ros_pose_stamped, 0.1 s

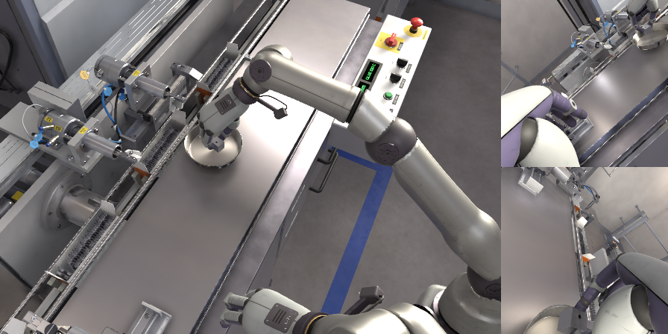R 683 -379 101, 20 -9 -97, 68 73 7, 0, tips 16 32 137, 24 64 138, 5 32 79, -11 28 70. L 461 52 226, 0 0 -100, -94 35 0, 106, tips 17 12 136, 28 -115 137, 5 -116 138, -18 -116 134. Camera 476 251 958, 10 -56 -82, -97 -24 4
right_pose: {position: {x: 0.6830, y: -0.3790, z: 0.1009}, orientation: {x: 0.365, y: 0.924, z: -0.006, w: 0.112}}
right_gripper: {position: 0.0000}
right_thumb: {thumb_x: 0.0157, thumb_y: 0.0323, thumb_z: 0.1365}
right_index: {index_x: 0.0236, index_y: 0.0642, index_z: 0.1377}
right_middle: {middle_x: 0.0055, middle_y: 0.0319, middle_z: 0.0789}
right_ring: {ring_x: -0.0110, ring_y: 0.0275, ring_z: 0.0703}
left_pose: {position: {x: 0.4609, y: 0.0519, z: 0.2261}, orientation: {x: 0.571, y: -0.821, z: 0.001, w: 0.000}}
left_gripper: {position: 0.1056}
left_thumb: {thumb_x: 0.0165, thumb_y: 0.0121, thumb_z: 0.1358}
left_index: {index_x: 0.0284, index_y: -0.1149, index_z: 0.1373}
left_middle: {middle_x: 0.0055, middle_y: -0.1156, middle_z: 0.1378}
left_ring: {ring_x: -0.0176, ring_y: -0.1161, ring_z: 0.1338}

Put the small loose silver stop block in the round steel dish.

right_pose: {position: {x: 0.6863, y: -0.4037, z: 0.0909}, orientation: {x: 0.409, y: 0.906, z: -0.011, w: 0.111}}
right_thumb: {thumb_x: 0.0186, thumb_y: 0.0477, thumb_z: 0.1324}
right_index: {index_x: 0.0227, index_y: 0.0495, index_z: 0.1316}
right_middle: {middle_x: 0.0055, middle_y: 0.0320, middle_z: 0.0789}
right_ring: {ring_x: -0.0110, ring_y: 0.0275, ring_z: 0.0702}
left_pose: {position: {x: 0.4609, y: 0.0519, z: 0.2262}, orientation: {x: 0.571, y: -0.821, z: 0.000, w: 0.000}}
